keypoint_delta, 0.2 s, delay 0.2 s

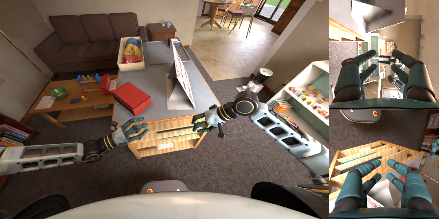R 152 461 250, -50 86 7, -87 -50 -5, 12, tips 18 -14 131, 19 14 131, -19 14 131, -19 -14 131. L -96 444 246, 86 0 52, 0 -100 0, 32, tips 19 24 131, 19 -24 131, -19 -24 131, -19 24 131. Base. Head -3 53. Camera 1418, 0 80 61, 100 0 0

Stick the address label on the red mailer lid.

R501500500495498500503502500t500500500i500500500m500500500r500500500 L501500500499504500499495500t500500500i500500501m500500500r500500499 B511384530
